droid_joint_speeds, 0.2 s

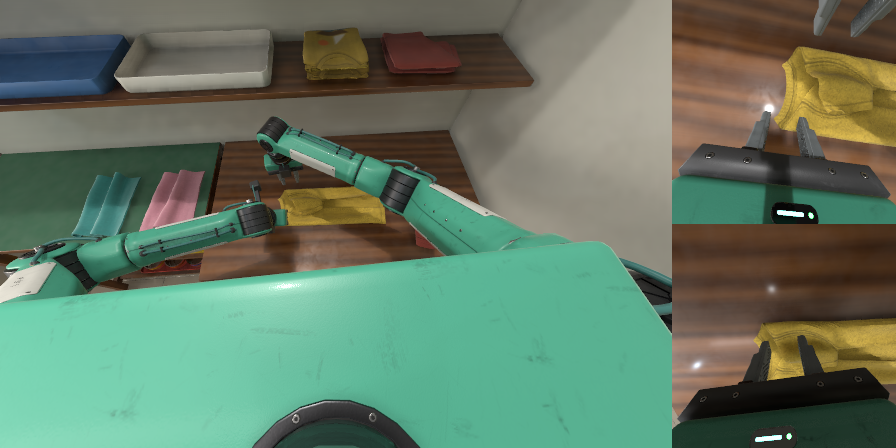R joints 54 -4 -66 62 43 -92 53, 624 102 848, 6 -2 -100, 9 -100 3, 38. L joints 43 44 -83 119 19 -75 77, 496 157 820, 50 -3 -86, -7 -100 0, 37. Torso joints 716. Base. Camera 118 -5 1486, 44 -5 -90, -11 -99 0

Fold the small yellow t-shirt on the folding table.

[-0.03, -0.21, 0.08, -0.41, -0.04, 0.15, 0.23, 0.66, -0.02, -0.02, -0.10, -0.14, -0.08, 0.14, 0.05, 0.66, 0.004, 0.000, 0.000, 0.00]
